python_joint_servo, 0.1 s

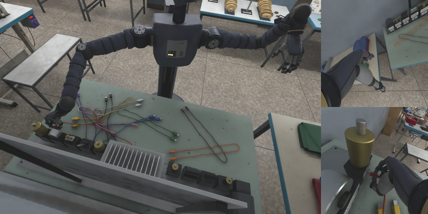R joints 75 73 -95 66 -131 64 -55, 519 -722 28, 36 -11 -93, -29 -96 0, 1, tips 17 35 106, 18 57 108, 7 45 63, -10 43 56, -22 42 51. L joints -6 84 62 107 91 -109 12, 354 497 376, 0 0 -100, -100 0 0, 96, tips 15 12 123, 21 -106 124, 4 -106 125, -13 -107 122, -28 -104 102. Torso joints 656. Base. Camera 954 -179 862, -57 8 -82, 6 100 5
right.servo_j([1.305, 1.282, -1.654, 1.150, -2.295, 1.116, -0.967])
right.gripper.move(0.001)
right.move_thumb(0.017, 0.035, 0.106)
right.move_index(0.018, 0.057, 0.108)
right.move_middle(0.007, 0.045, 0.063)
right.move_ring(-0.010, 0.043, 0.056)
right.move_little(-0.022, 0.042, 0.051)
left.servo_j([-0.108, 1.458, 1.075, 1.872, 1.587, -1.898, 0.214])
left.gripper.move(0.096)
left.move_thumb(0.015, 0.012, 0.123)
left.move_index(0.021, -0.106, 0.124)
left.move_middle(0.004, -0.106, 0.125)
left.move_ring(-0.013, -0.107, 0.122)
left.move_little(-0.028, -0.104, 0.102)
torso.move(0.656)
base.move(0.000, 0.000, 0.000)

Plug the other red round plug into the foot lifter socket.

right.servo_j([1.302, 1.278, -1.652, 1.142, -2.295, 1.107, -0.963])
right.gripper.move(0.000)
right.move_thumb(0.018, 0.043, 0.102)
right.move_index(0.020, 0.050, 0.104)
right.move_middle(0.007, 0.045, 0.062)
right.move_little(-0.022, 0.042, 0.050)
